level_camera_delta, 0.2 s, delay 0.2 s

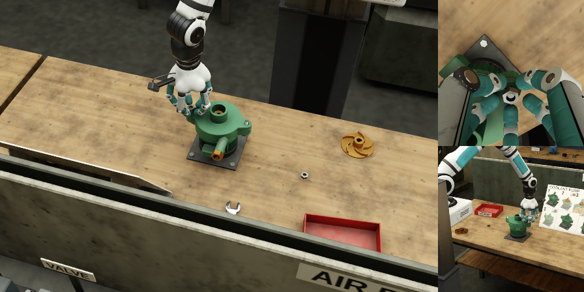R -67 954 945, 1 100 0, 37 0 93, 29, tips 0 -22 146, 22 -7 146, 13 18 147, -13 18 147, -21 -7 146. Base. Camera 1090, 1 76 65, 100 -1 0

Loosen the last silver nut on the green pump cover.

R501500500500527500499i501499500m500499500r500500500l500500500
